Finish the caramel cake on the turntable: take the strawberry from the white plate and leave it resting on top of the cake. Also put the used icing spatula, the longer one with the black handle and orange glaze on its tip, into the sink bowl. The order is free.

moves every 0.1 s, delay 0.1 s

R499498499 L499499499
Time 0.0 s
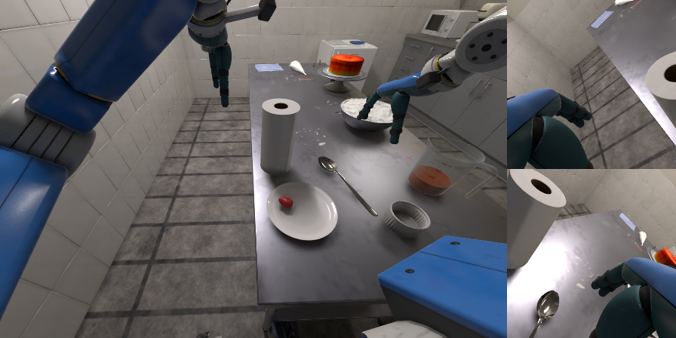C542 R581559355498600500481500598096t515488623i521606624m504606625e625513257 L487540358499600497520497402096t515512623i521394624m504394625e427537307

Lm500502500
Li498500500m500519499
L499498498i496500500m500544485
Li495500500m501554462
Lm502540457
Li498500500m502516470
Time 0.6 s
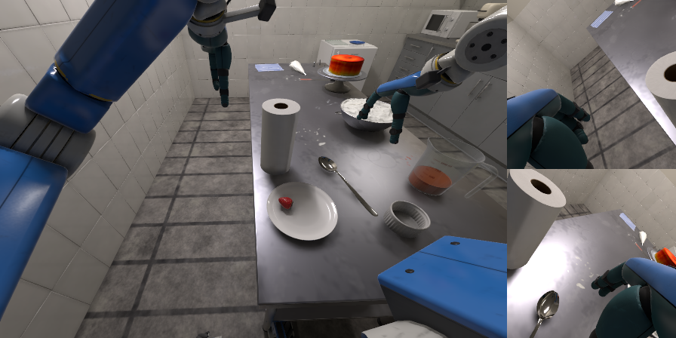C542 R581559355498600500481500598096t515488623i521606624m504606625e625513258 L487540358499600497520497402080t515512623i517394624m505440608e427537307

Lm501504488
Lm500501494
Lt500499500i500501500m500500495
R500497498500498500500 L505504496500503500500t500488501i500511501e498500499
R500494498500494500500 L514514491500507500500t500487501i500513501e494498498
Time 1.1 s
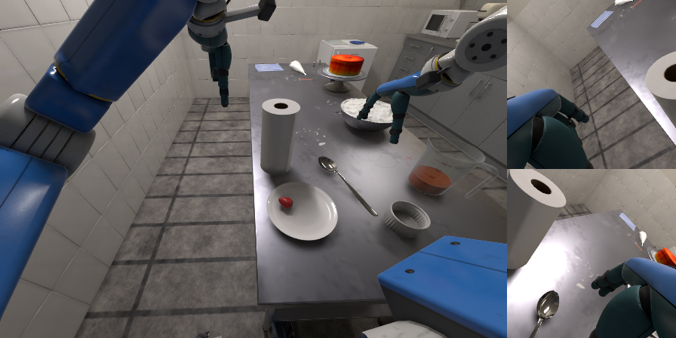C542 R581559355498600500481500598096t515488623i521606624m504606625e625513258 L487540358499600497519497402069t515511623i516396624m506456575e427537307

R499491499501490500500 L524524486500511500500t500493502i500507502e492497497
R499489499501487500500 L532531481501515500500t500481501i500518501m500500498e491495497
R499489499500485500500 L536535478500517499500t500493500i500508500m500501500e494496498
R499488499500484500500 L537537476500518499500t501482499i501517499m500500498
R498488499500484500500 L537539477499518499500t500506499i500492499m500500501
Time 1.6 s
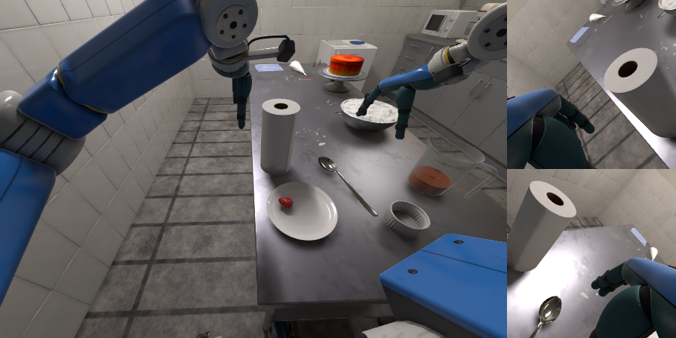C542 R581556355498600500464500593096t515488623i521606624m504606625e626515258 L499553351498600498500498400038t515490626i516417626m506456573e424536306

R499487500500484500500 L538540478499518500500e512522506
R499487500500484500500 L537538479500518500500
R499487499500484500500 L537538477500519499500
R499486498500484500500 L536539478500519499500
R499487499500485500500 L533542480500519499500
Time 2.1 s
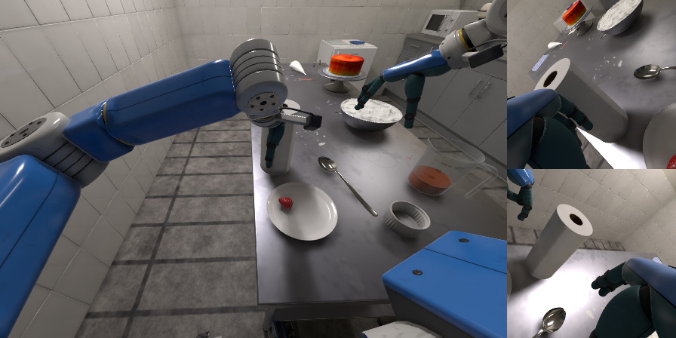C542 R581550355498600499437500578096t515488623i521606624m504606625e627520264 L519575339497600498465497406048t515496625i515410625m506456574e430548308

R498488499500486500500 L526541485500514499500
R498491499500489499500 L516535490500507500500
R499493499500492499500 L508526495
R499494498500495500500 L503519497
R499495498500497500500 L500511499500500499500
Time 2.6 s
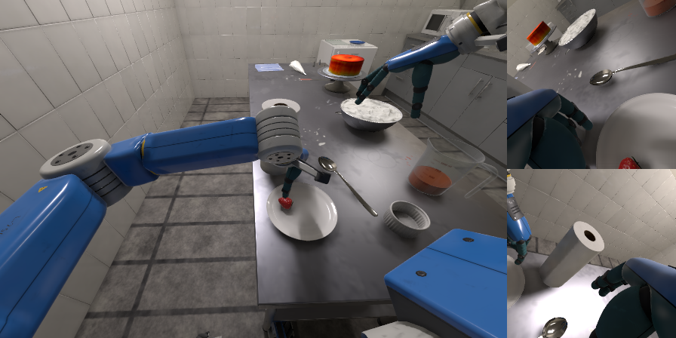C542 R581546356499600499424500565096t515488623i521606624m504606625e628524270 L529592334496600498451497413048t515496625i515410625m506456574e434556309

hold
hold
hold
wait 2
R499498498 L498497498
R498497497
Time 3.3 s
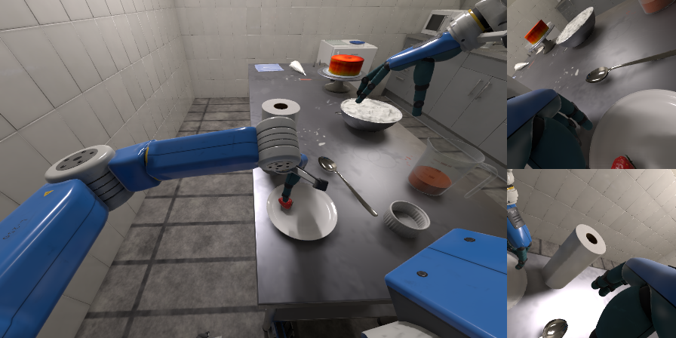C542 R581545356499600499422500563096t515488623i521606624m504606625e628525271 L529595334497600498451497413048t515496625i515410625m506456574e433559309

hold
hold
hold
L499510500t500495500i500506500e500503500
L499522500t500498500i500504500
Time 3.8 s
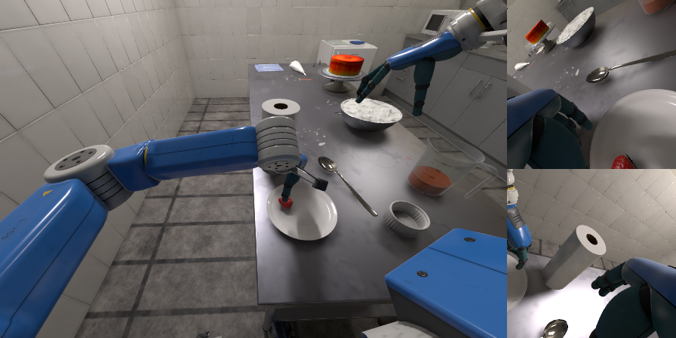C542 R580545355499600499422500563096t515488623i521606624m504606625e628525271 L529595334497600498451497413047t515495625i515411625m506456574e433558309

L498530500t500486500i500515500m500500498
L499529500t500496500i500505500m500500501
L499524499t500497500i500504500m500500501
L499517499t500499500i500503500m500500501
L499510499t500485498i501517497m500500498
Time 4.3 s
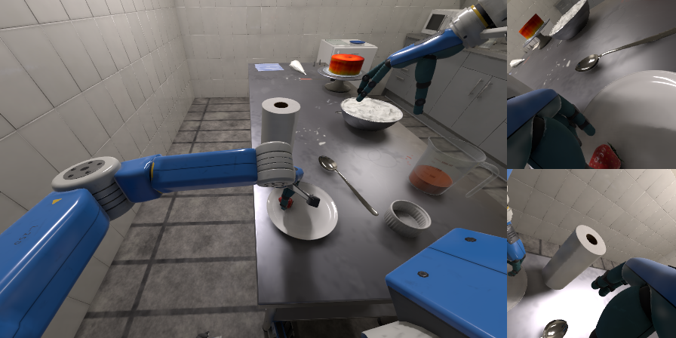C542 R580544355499600499422500563096t515488623i521606624m504606625e628525271 L529608334497600498451497413034t515488625i515421625m506456574e432565307

L499505500t500498500i500499500m500501500
L499501499t500502500m500500501
Li499491501m500500501
hold
L499499499
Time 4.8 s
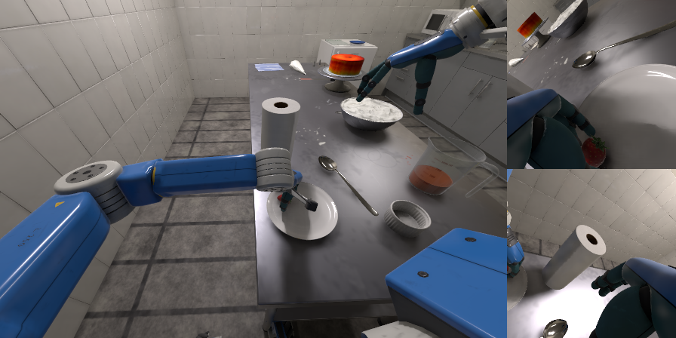C542 R580544355499600499422500563096t515488623i521606624m504606625e628525271 L529610334497600498451497413031t515485625i515421625m506457574e432566307

hold
hold
Lt500494500i500505500
hold
Lt500494500i500505500
Lt500495500i500505500
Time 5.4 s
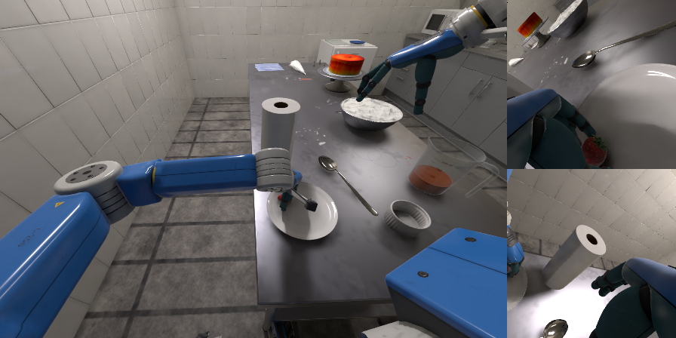C542 R580544355499600499422500563096t515488623i521606624m504606625e628525271 L528610335497600498451497413026t515482625i515424625m506457574e432566307

Lt500496500i500505500
Lt500496500i500505500
Lt500496500i500505500
Lt500495500i500505500
Lt500495500i500506500
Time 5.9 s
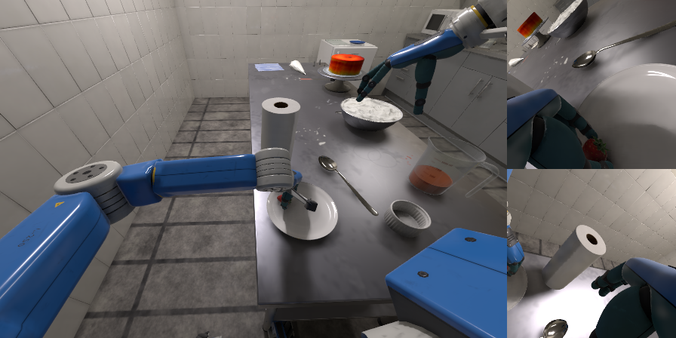C542 R580544355499600499422500563096t515488623i521606624m504606625e628525271 L528610335497600498451497413016t515475625i515431626m506457574e432566307

Lt500498499i500503499
Lt500494498i501507498m500500498
Lt500491497i501509497m500500497
Lm500500497
Lt500490498i501509498m500500497
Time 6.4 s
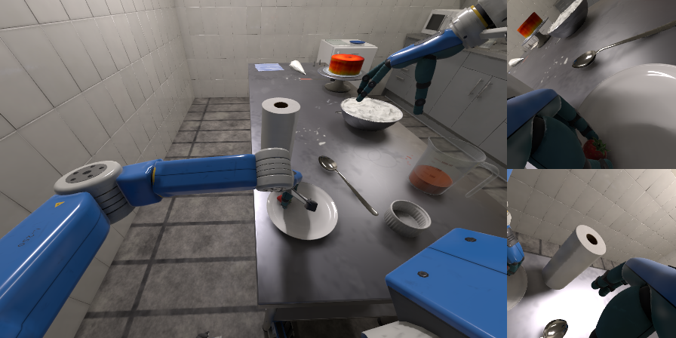C542 R580544355499600499422500563096t515488623i521606624m504606625e628525271 L528610335497600498451497413013t515473624i515434625m506457573e432566307

Lm500500497
Lt501491498m500500497
Li501510497m500500497
Lt501491498m500500497
L499496499m500500497
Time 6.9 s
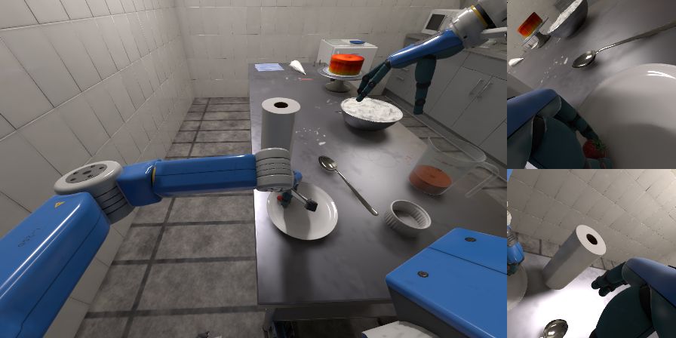C542 R580544355499600499422500563096t515488623i521606624m504606625e628525271 L528610334497600498451497413012t515472624i515434625m507456567e432566307

L499493499
L498487499m500499497
L499479499
L496468499
L492456499e497474503
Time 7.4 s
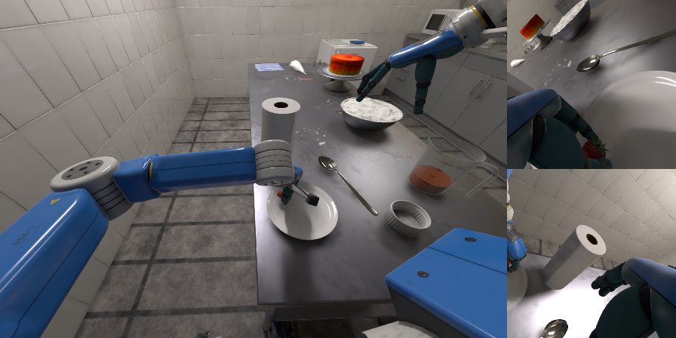C542 R580544355499600499422500563096t515488623i521606624m504606625e628525271 L528602334497600498451497413012t515472624i515435625m507455563e432562308

Re500497499 L483450498
L474451497500499500500
L465456496500498500500
L459462495500497500500
L456464496
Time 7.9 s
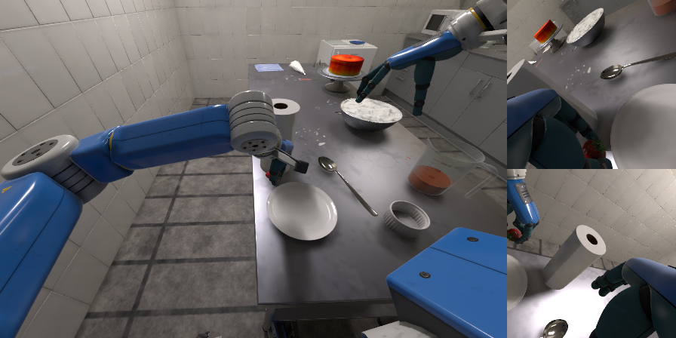C542 R580545355499600499422500563096t515488623i521606624m504606625e627525271 L517583334497600498452497412012t515472624i515435625m507455563e424553307

L455466496500498501500
L454466496500497501500
L453466496
L454466497499498500500
L454466497499497500500
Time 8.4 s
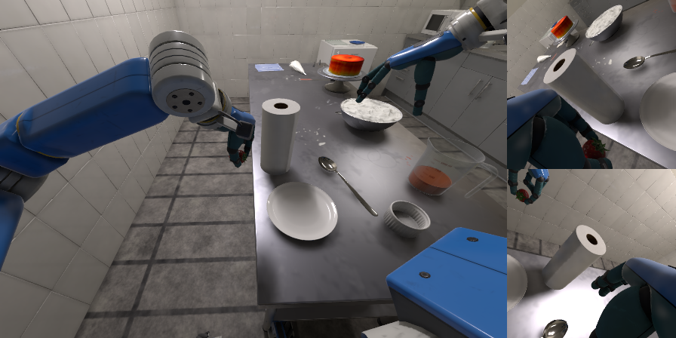C542 R580545355499600499422500563096t515488623i521606624m504606625e628525271 L495566332497600499456498410012t515472624i515435625m507455563e407546300

L455467496
L455468496500498500500
L459471497500498500500
L467476498500498500500
L476482499
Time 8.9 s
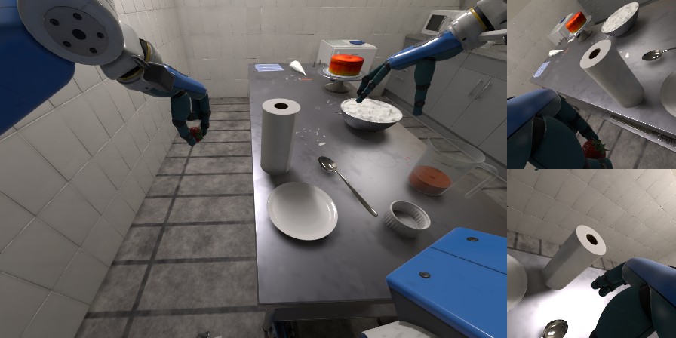C542 R581545355499600499422500563096t515488623i521606624m504606625e628525271 L474551332498600498459498409012t515472624i515435625m507455563e393541289

L484487499500499501500
L490492499
hold
hold
hold
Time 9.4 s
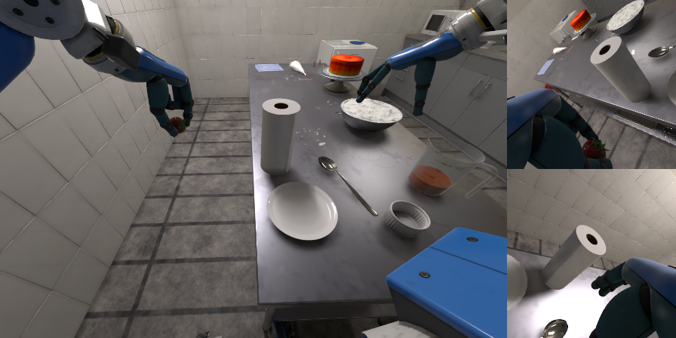C542 R581545355499600499422500563096t515488623i521606624m504606625e628525271 L468547332497600498460497408012t515472624i515435625m507455563e389539285

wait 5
B499499500
B497494501
B494488502
B491481502
B488475503
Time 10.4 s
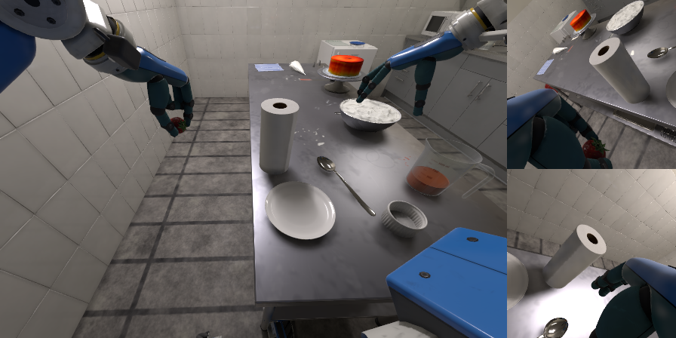C542 R581544355499600498422500563096t515488623i521606624m504606625e629525271 L468547332498600498460497408012t515472624i515435625m507455563e390538286

B485469504
B483464505
B480459505
B477455506
B475450506
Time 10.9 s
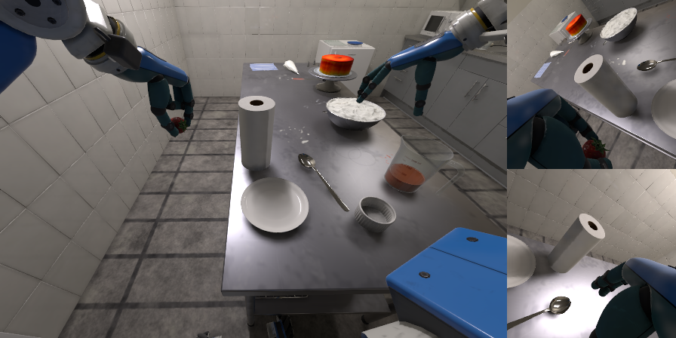C542 R581545355499600498422500563096t515488623i521606624m504606625e626524271 L468547332497600498460497408012t515472624i515435625m507455563e388538286

B474446507
B472442508
B471440507
B470437508
B469436508
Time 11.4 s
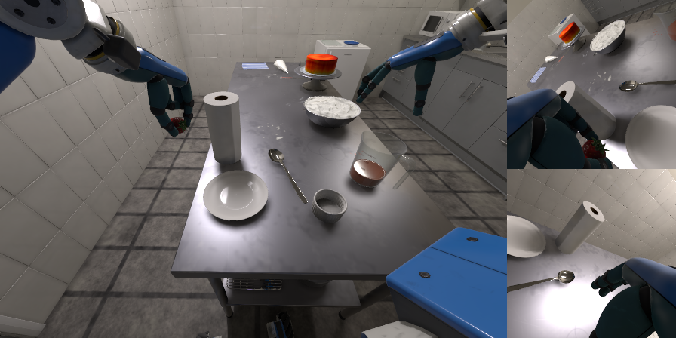C542 R581544355499600499422500563096t515488623i521606624m504606625e625525271 L468547332497600498460497408012t515472624i515435625m507455563e387539287

B469436508
B469436508
B469436508
L499499499 B469437508
B470438508
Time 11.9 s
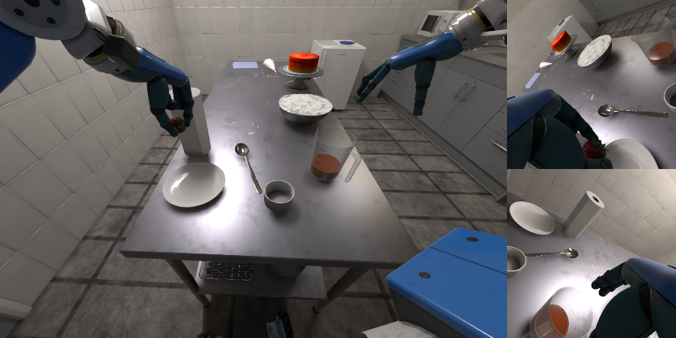C542 R581545355499600498422500563096t515488623i521606624m504606625e624525271 L468547332497600498460497408012t515472624i515435625m507455563e386539287

B472442508
B473444507
B474447506
B476451506
B478456506
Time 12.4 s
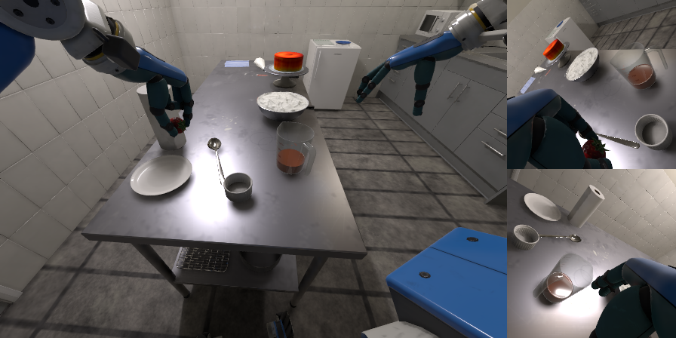C542 R580545355499600498422500563096t515488623i521606624m504606625e627525271 L467547332497600498460497408012t515472624i515435625m507455563e389539285

B481461505
B484466504
B486471504
B489478503
B493485502
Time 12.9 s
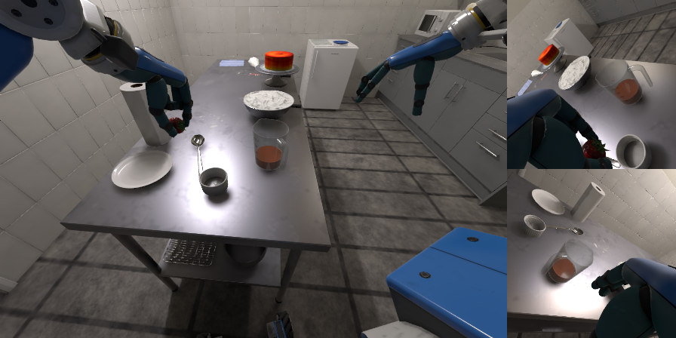C542 R580545355499600499422500563096t515488623i521606624m504606625e626525271 L467547332497600498460497408012t515472624i515435625m507455563e387539285

B496490501
hold
B497495504
B494488510
B491479517
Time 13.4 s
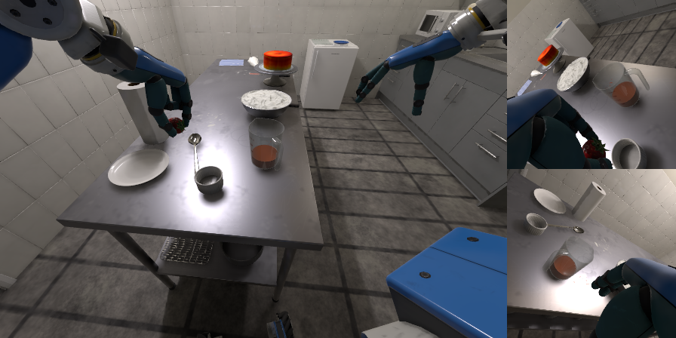C543 R580545355499600498422500563096t515488623i521606624m504606625e628525270 L467547331497600498460497408012t515472624i515435625m507455563e389539285

B488471522
B484464528
B481457534
B479451539
B478446542
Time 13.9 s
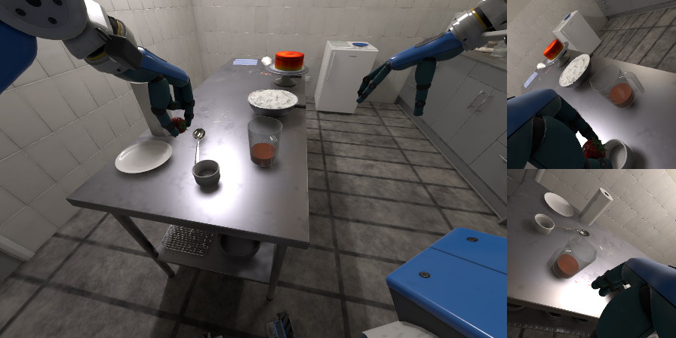C542 R581544355499600498422500563096t515488623i521606624m504606625e627525269 L468547332497600498460497408012t515472624i515435625m507455563e389538288

B476442545
B475439548
B475437550
B474435551
B473435550
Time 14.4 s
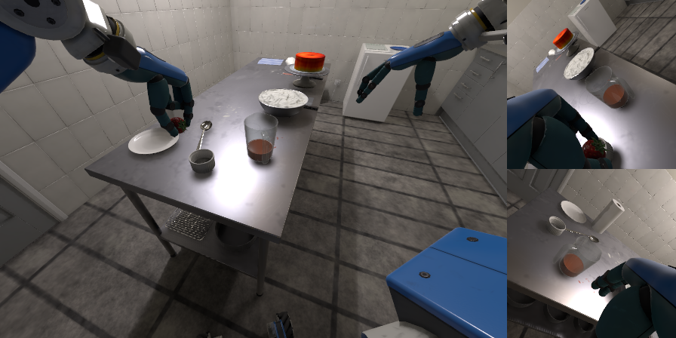C542 R581544355499600499422500563096t515488623i521606624m504606625e626525270 L468547332497600498460497408012t515472624i515435625m507455563e388539289

B474437549
B476440547
R499499500 B477444544
B479449540
B481455535
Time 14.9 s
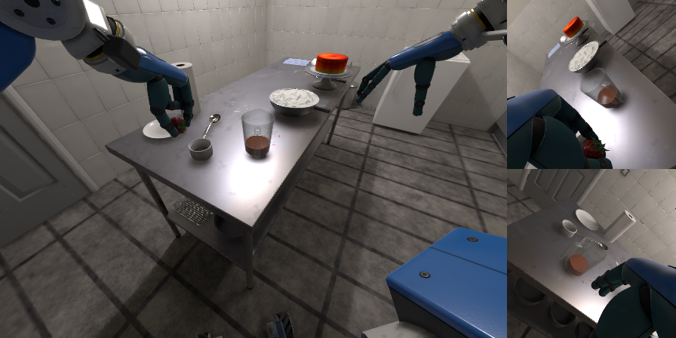C542 R581545355499600498422500563096t515488623i521606624m504606625e625525270 L468547332497600498460497408012t515472624i515435625m507455563e387539288

B483461530
B486468525
B490476520
B493484513
B496492506
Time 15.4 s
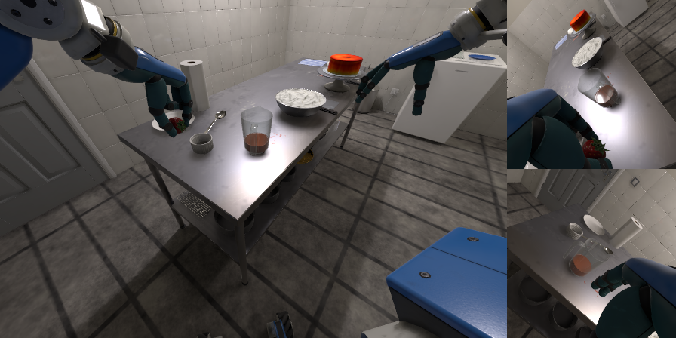C542 R580545355499600499422500563096t515488623i521606624m504606625e626525271 L467547332497600498460497408012t515472624i515435625m507455563e387539286

B499495503
B501491506
B502483513
B503474519
R507502501500500501500 B503465524
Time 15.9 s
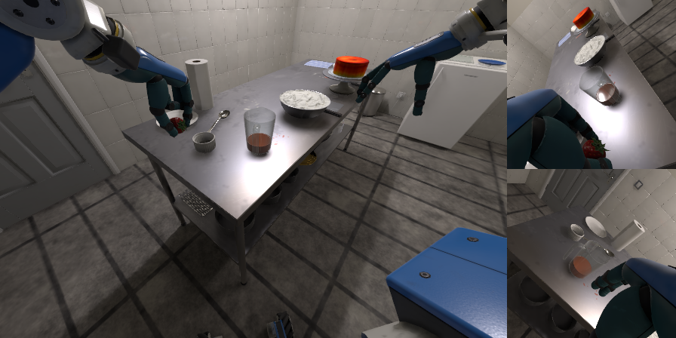C542 R581544355500600499422501563096t515488623i521606624m504606625e629525270 L468547332498600498460498408012t515472624i515435625m507455563e391539286

B504458530
B505451535
B506446539
B506441543
B507437546
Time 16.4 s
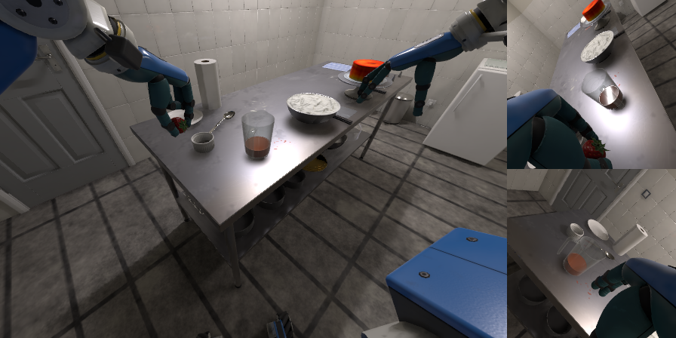C542 R581545356499600499422500563096t515488623i521606624m504606625e626525268 L468547332497600498460497408012t515472624i515435625m507455563e388538287

R501499499 B507434548
B508431550
B508430551
B508431550
B508432550
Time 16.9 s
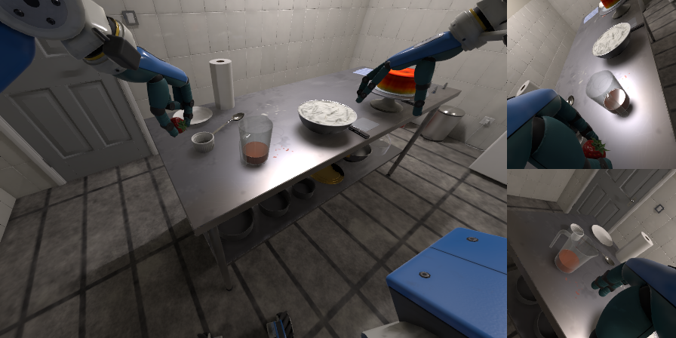C542 R581545356499600499422500563096t515488623i521606624m504606625e628525271 L468547332497600498460497408012t515472624i515435625m507455563e389539285

B508433549
B507437546
B506441542
B505445539
B505451535
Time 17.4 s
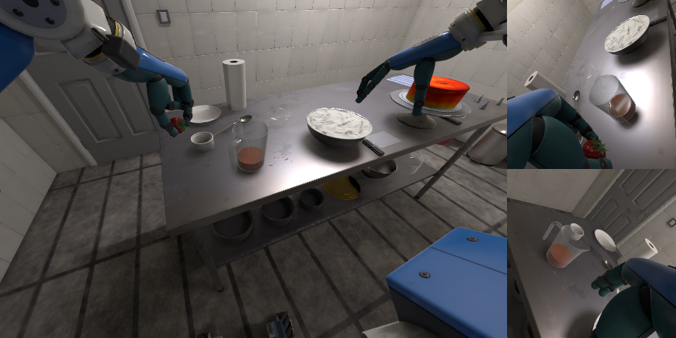C542 R580545355499600499422500563096t515488623i521606624m504606625e627525271 L467547332497600498460497408012t515472624i515435625m507455563e389539285

B504459530
B503466525
B502474519
B502482513
B501491507
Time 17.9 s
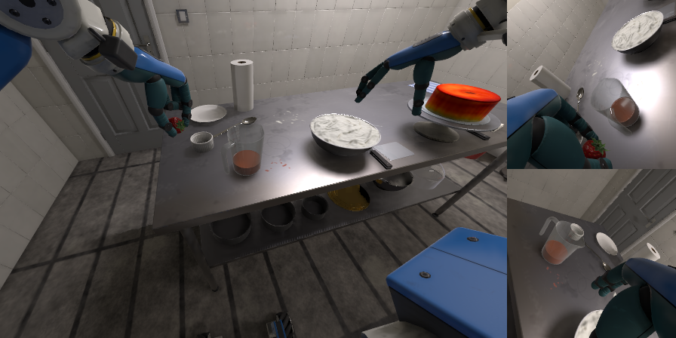C543 R580545355498600499422500563096t515488623i521606624m504606625e626525270 L467547331497600498460497408012t515472624i515435625m507455563e387539285

R497497498 B500496502
B500496500
B501492500
B501487500
B501483501
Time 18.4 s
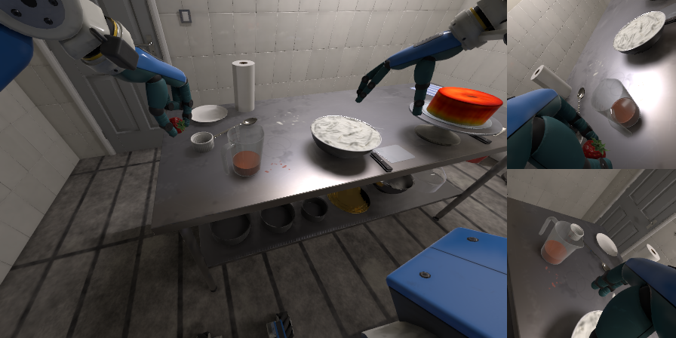C542 R581544355499600499422500562096t515488623i521606624m504606625e629525271 L468547332498600498460498408012t515472624i515435625m507455563e390539285

B501478501
B502474501
B502470502
B502466502
B502462502
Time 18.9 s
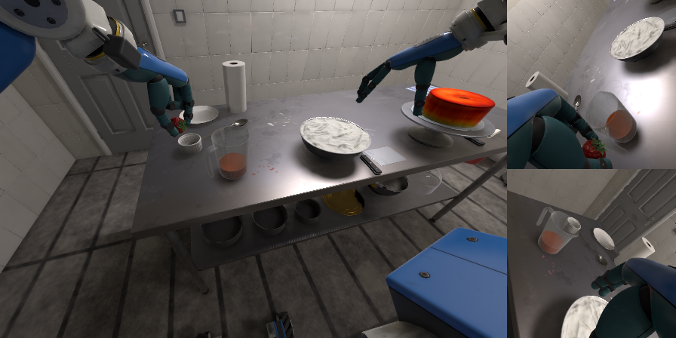C542 R581544355499600499422500563096t515488623i521606624m504606625e629525271 L468547332497600498460497408012t515472624i515435625m507455563e390539285

B503458502
B503454502
Lt500490498i502509498 B503451503
B503448503
B503444503
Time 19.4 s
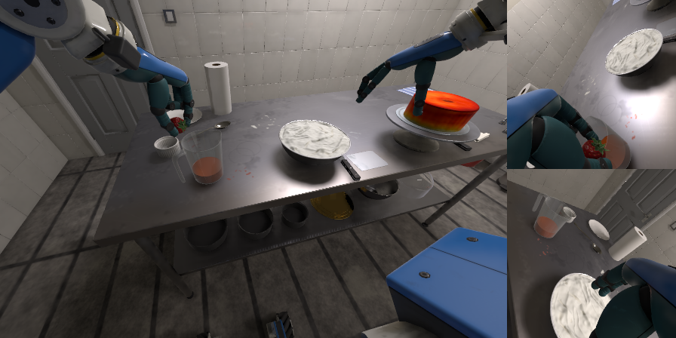C542 R581545355499600499422500563096t515488623i521606624m504606625e626525270 L468547332497600498460497408012t515472624i515435625m507455563e387539285

B504442503
B504439503
B504437503
B504433504
B505431504
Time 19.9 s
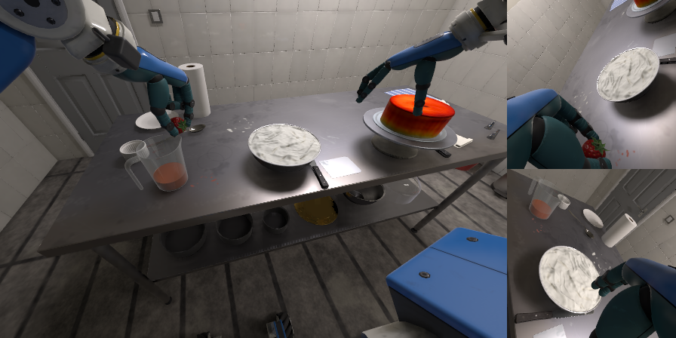C542 R581544355499600499422500563096t515488623i521606624m504606625e629525271 L468547332497600498460497408012t515472624i516434625m507455563e390539285

B505430504
B504429504
B504427504
B505426504
B505426504
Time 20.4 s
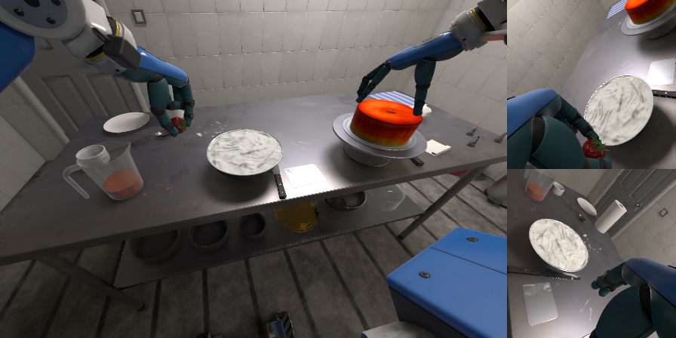C542 R581544355499600499422500563096t515488623i521606624m504606625e625525270 L468547332497600498460497408012t515472624i516434625m507455563e386539285

B505426504
B505425504
B505425504
B504426504
B504427503
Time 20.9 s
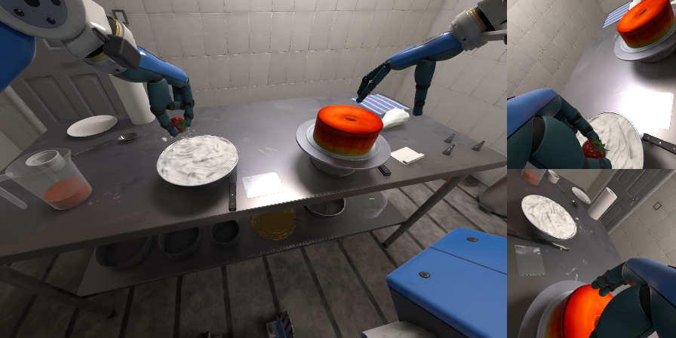C542 R581545355499600499422500563096t515488623i521606624m504606625e624525269 L468547332497600498460497408012t515472624i516434625m507455563e386539284

Lt502491498 B505426504
B505428504
B504430504
B504431504
B505433503
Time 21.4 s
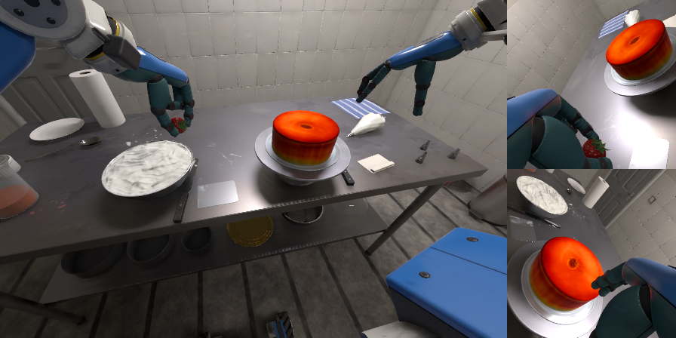C542 R581545355499600499422500563096t515488623i521606624m504606625e624525269 L468547332497600498460497408012t516472624i516434625m507455563e386538284

B505435503
B504437503
B503440503
B503443503
B504446503
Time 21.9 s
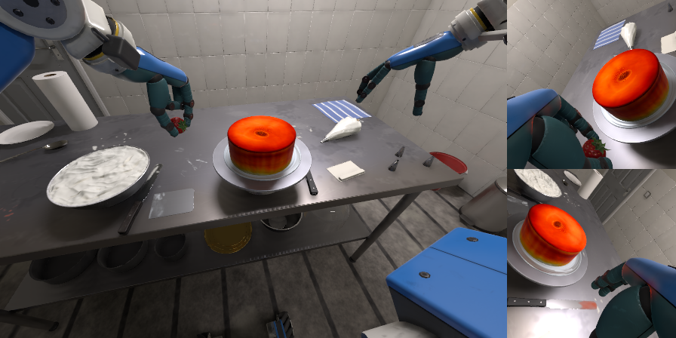C543 R580545355499600499422500563096t515488623i521606624m504606625e624525270 L468547332497600498460497408012t516472624i516434625m507455563e386539284

B504450503
B503453503
B502457502
B502460502
B502464502
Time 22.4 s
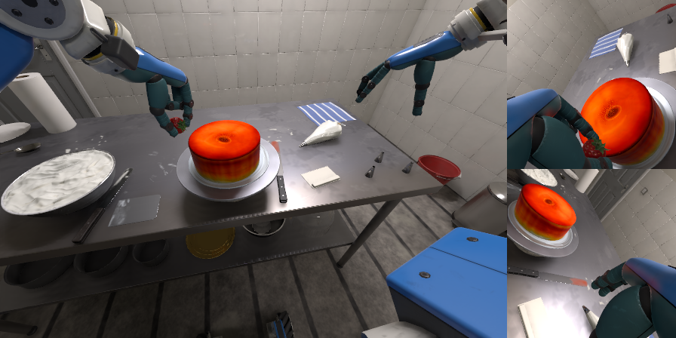C542 R580545355499600499422500563096t515488623i521606624m504606625e627525271 L467547331497600498460497408012t516472624i516434625m507455563e389539285

B502467502
B502471501
B502476501
B501481501
B501485501
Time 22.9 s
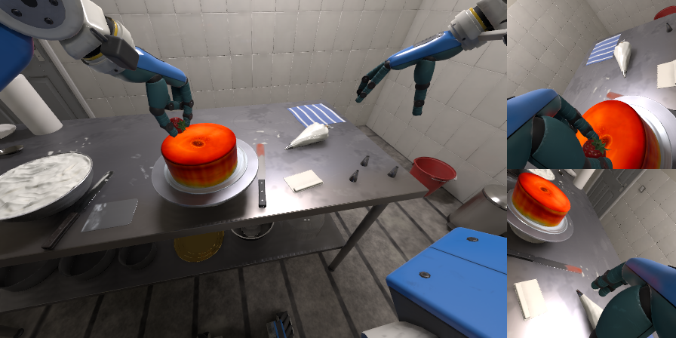C543 R580545355498600499422500563096t515488623i521606624m504606625e626525270 L467547331497600498460497408012t516472624i516434625m507455563e387539284

B501490501
B500494500
hold
hold
hold
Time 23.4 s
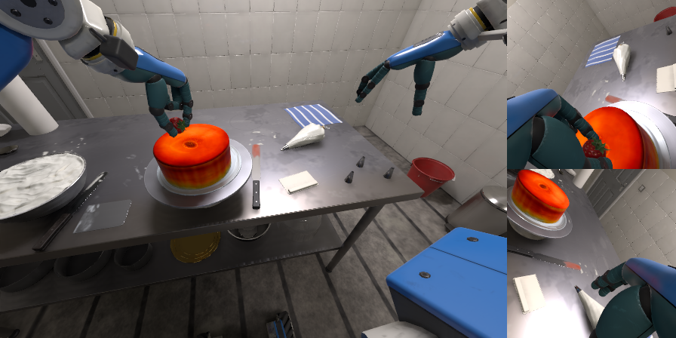C542 R580545355499600499422500562096t515488623i521606624m504606625e627525271 L467547331497600498460497408012t516472624i516434625m507455563e388539285

hold
hold
hold
Rm500497500
Ri498500500m500480498
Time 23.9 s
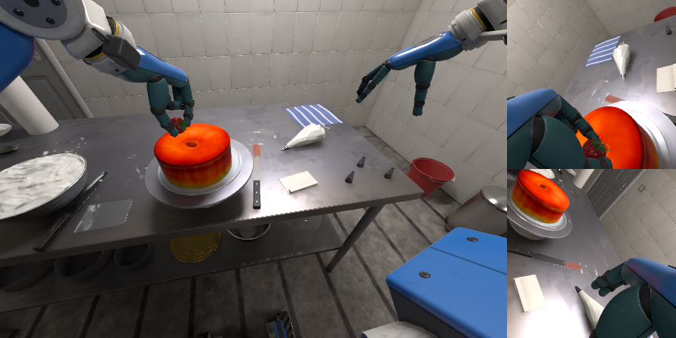C542 R581545355499600499422500563096t515488623i521606624m504606625e628525271 L468547332497600498460497408012t516472624i516434625m507455563e389539285

Ri496500500m500453483
Ri495500500m502445459
Rm502463455
Ri498500500m502486469
hold
